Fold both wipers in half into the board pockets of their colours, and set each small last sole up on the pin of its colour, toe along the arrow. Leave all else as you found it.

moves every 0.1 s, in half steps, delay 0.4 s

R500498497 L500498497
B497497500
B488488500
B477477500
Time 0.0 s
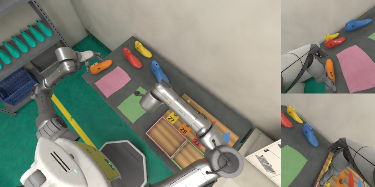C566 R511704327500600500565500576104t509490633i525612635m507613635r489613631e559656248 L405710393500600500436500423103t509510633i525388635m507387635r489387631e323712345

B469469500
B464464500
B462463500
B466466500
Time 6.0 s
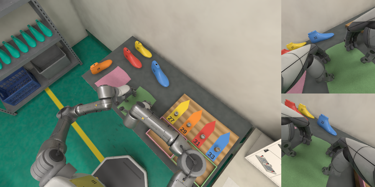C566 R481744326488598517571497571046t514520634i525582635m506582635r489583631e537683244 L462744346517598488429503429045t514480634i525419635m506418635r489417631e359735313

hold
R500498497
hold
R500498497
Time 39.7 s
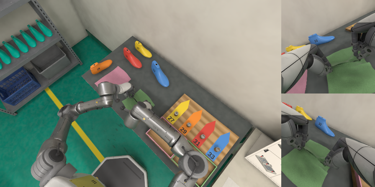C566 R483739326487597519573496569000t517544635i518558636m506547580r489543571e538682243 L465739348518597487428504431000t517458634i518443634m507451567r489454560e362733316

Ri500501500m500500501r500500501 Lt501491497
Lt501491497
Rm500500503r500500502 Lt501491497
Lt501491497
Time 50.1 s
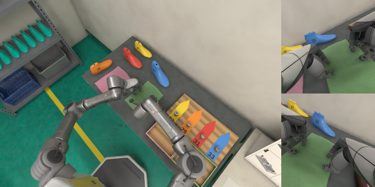C566 R493746336484597516574501567014t515530634i516573635m506547580r489544572e537686243 L473745358515597483426500433013t515470634i516428636m507453580r489456571e371731319

R496504495500500500500t501513495i503483494m500500497r500500497 Lt502482495i502512496m500500497r500500497
R500500497t500506498i501494498m500500497r500500497 Lt501486496i501506498m500500497r500500497
Rt499503499i500496499m500500497r500500497 Lt500493498i500501500m500500497r500500497
Rt499503500m500500497r500501497 Lt499497500i499498501m500500497r500499497
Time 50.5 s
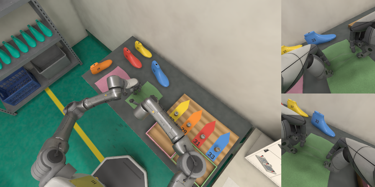C566 R493747336484597516574501567000t517542631i518561633m507547577r489544569e537686243 L473746358514597483426499433004t516467633i518440633m507453577r489456569e372731320

Rt499503500i500497500m500500497r500501497 Lt499499500m500500497r500499497
Rt500505499i501495499m500500497r500501497 Lt499498500i500500501m500500497r500499497
Rt500506498i501493498m500500497 Lt499496499i500502500m500500497r500499497
Rt500509497i501491497m500501498r500501498 Lt500493498i501505498m500499497
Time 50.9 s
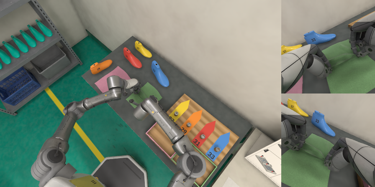C566 R493747336484597516574501567000t518544631i518558632m507547573r489544564e537687243 L473746358514597483426499433000t517458632i518445632m507453573r489456565e371732319

Rt500509497m500501498 Lt501489496i502509496r500499499
Rt500512495i502488495m500501499r500501499 Lt501486495i502511495
Rt501515494i503486494 Lt501483493i502513494
Rt501514495 Lt501482493i502513494r500499499
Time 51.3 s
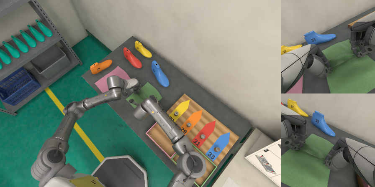C566 R493747336484597516574501567000t518545632i518557633m507548569r489545561e537686243 L473746358514597483426499433000t517458632i519445632m507452569r489455561e371731319

Rt500512496i502488495r500501500 Lt501482493
Rt501514495i501486494 Lt501482493
Rt501515494i501485493 Lt502482493i503514494
Rt501516493i502484492 Lt502482493
Rt501516493 Lt502481492
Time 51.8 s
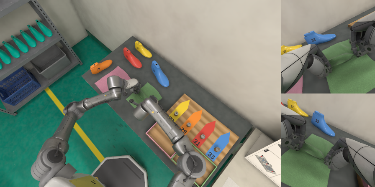C566 R493747336484597516574501567000t518547631i520555633m507548568r489546560e537686243 L473746358514597483426499433000t517457632i519447632m507452568r489453560e371732319

Rt501516493i502483492 Lt502481492i503515492
Rt501515493i498484492 Lt502480492
Rt501515493 Lt502480492
Rt501516493i500483492 Lt502480492
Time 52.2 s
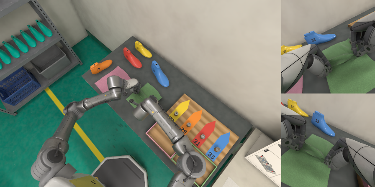C566 R493747336484597516574501567000t518548631i523555633m507548568r489547560e537687243 L473746358514597483426499433000t517457632i519447632m507452568r489453560e371732319

Rt501516493 Lt502480492
Rt501516493 Lt502480492
Rt501517492i501482491 Lt502480492
Rt501517492 Lt502480492
Rt501517492 Lt502480492
Rt501517492 Lt502480492
Rt501517492 Lt502480492
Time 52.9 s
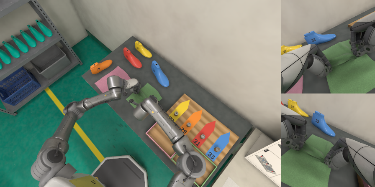C566 R493747336484597516574501567000t518548632i521555633m507548568r489547560e537686243 L473746358514597483426499433000t517457632i519447632m507452568r489453560e371731319

R502496499t501517492 L502500499t502480492
R502492499t501517492 L502494499t502480492i503516493
R502488499t501514494i500485493 L502490499t502480492
R500484497t500507498i499492497m500501499r500500499 L500484497t501483493i503514494m500499499
R499482496t500505499i498494498 L499482496t501481492i503517492
R499484496t500508497i499491496 L501484494t499504502i498494502m499502509r500503508
R500486497t499496502i498503502m500498513r500496512 L500486497t500500502i496497502m499502513r500503511
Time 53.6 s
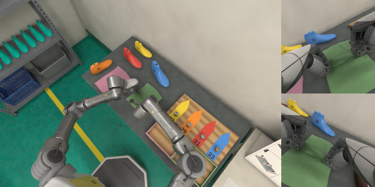C566 R493746336484597516574501567000t518548631i521555633m507548568r489547560e537686243 L473746358514597483426499433000t518456633i518446633m507452568r489453560e372731320

R500486497t500499502i500500502 L502486499i498499502
R500486497i500499501r500498509 L500486497t501496500i500503500
R499484498t500504499i501494498m500500502 L500484497t501489496i501510496m500500499r501500500
R499484498t502515494i503484493m500500497r500501498 L500484497t502479492i503520491m500500496r500500497
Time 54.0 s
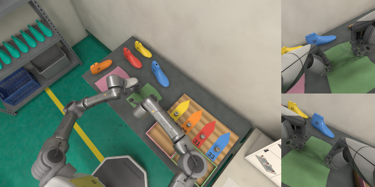C566 R493743336484597516574501567000t518547633i519555634m507549567r489547560e538684243 L473743358515597483426499433000t517457633i520445634m507452570r489454562e372730320

R500486497t503524490i505476489r500500497 L500486497t503473488i505525488
R500490497t503525489i504475488m500500496r500500497 Lt503474489i504525488m500500497r500500497
Rt503524489m500500497r500500497 Lt503475489m500500497r500500497
Rt503524489m500500497r500500497 Lt503475489m500500497r500500497
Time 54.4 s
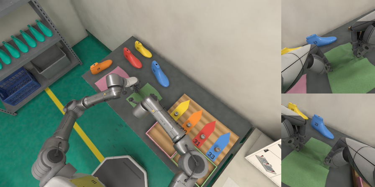C566 R493741336484597516574501567000t518545635i518556636m507547580r489543571e538682243 L473740358514597483426499433000t517456635i518444636m506453580r489456571e372729321

Rt503524489m500500497r500500497 Lt503475489m500500497r500499497
Rt503524489m500500497r500501497 Lt503475489m500500497r500499497
Rt503524489m500500497r500501497 L500496497t503475489m501500497r500499497 B492501500
Rt503524489m500500497r500501497 Lt503475489m501500497r500499497 B479503500
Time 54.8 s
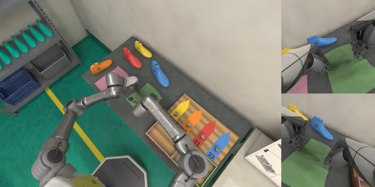C566 R493739336484597516574501567000t518546634i518554635m507547575r489543568e538681243 L473739358515597483426499433000t518454634i518444635m506453575r489456567e372728322

Rt503524489m500500497r500501497 Lt503475489m500499497 B465505500
Rt503524489m500501498 Lt503475489r500499499 B453506500
Rt503524489m500501498r500501499 Lt503475489m500499498r500499499 B447507500
Rt503524489m500501499r500501499 Lt503475489 B447507500
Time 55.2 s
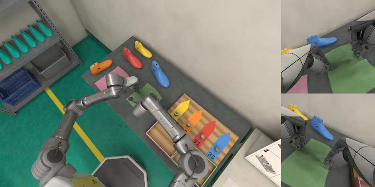C566 R492740335484597516574502567000t518546634i518554635m507547571r489544563e535681240 L472739357514597482426499433000t518454634i518444635m507453571r489455562e369728319

Rt503524489 Lt503475489 B452506500
Rt503524489 Lt503475489 B461505500
Rt503524489 Lt503475489 B474503500
Rt503524489 Lt503475489
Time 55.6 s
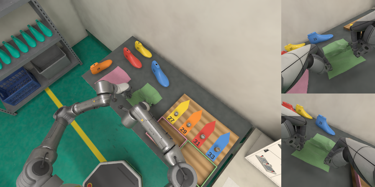C566 R475738320484597516574501567000t518546634i518554635m507548568r489546561e518681225 L456738342515597483426499433000t518454634i518444635m507452568r489454560e353728304

Rt503524489 Lt503475489
Rt503524489 Lt503475489
Rt503524489 Lt503475489
Rt503524489 Lt503475489
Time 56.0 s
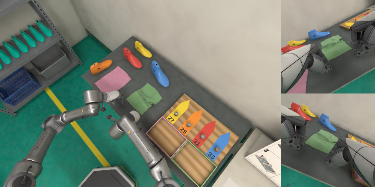C566 R464738310484597516574501567000t518546634i518554635m507548568r489546560e510682217 L445738332515597483426500433000t518454634i518444635m507452567r489453560e345728296

Rt503524489 Lt503475489
Rt503524489 Lt503475489
Rt503524489 Lt503475489
Rt503524489 Lt503475489
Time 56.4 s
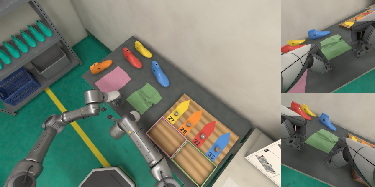C566 R465739311484597516574501567000t518546634i518554635m507548568r489546560e510681217 L446739333514597483426499433000t518454634i518444635m507452567r489453560e344728296

Rt503524489 Lt503475489
R502498499t503524489 L500498497t503476489
R508500504498500501500t501516493i503484493m500499503r500499503 L505498503500500503500t502483493i503517492m500501504r500501503
R516502507497498503500t500505498i501495498m500498508r500498508 L512500511498498504500t500495498i501506498m500502508r500503507
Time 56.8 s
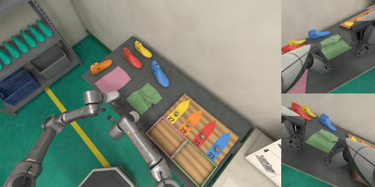C566 R465739311484597516574501567000t518546634i518554635m507548568r489546560e510681217 L446739333514597483426499433000t518454634i518444635m507452567r489453560e345728296

R524504514494498502500t499494500i499506500m500500509 L520502518498498507500t499506500i499495500m500501507r500502506
R530504517493498504500t499497500i499504500m500500507r500499506 L523504522498498507500t499503500i499498500m499500507r500501506
R531504519493496504500t499495500i499506500m500500505r500499505 L523502525498498507500t499505500i499495500m499500506r500501506
R532504517493496504500i500503500m500500502 L523502525499498508500t500502500i500498500m500500502
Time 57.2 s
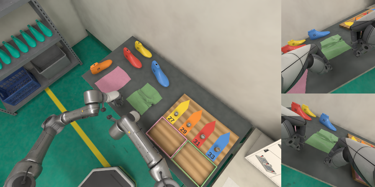C566 R466739311483597515574502567000t518546634i518555635m507548570r489545562e510682217 L446738333513598483426498433000t518454634i518444635m507452570r489454562e347727297

R534504519493498504500t499495500i499506500m500500502 L525502524498498510500t499505500i499495500m500500502r500500502
R531504519493498504500t500497500i500503500 L523502522498498510500t500502500i500498500
R524502514495498504500t499495500i499505500 L518502516499498506500t499505500i499495500
R518500509498498501500t499493500i499507500 L512500511500498503500t499507500i499493500
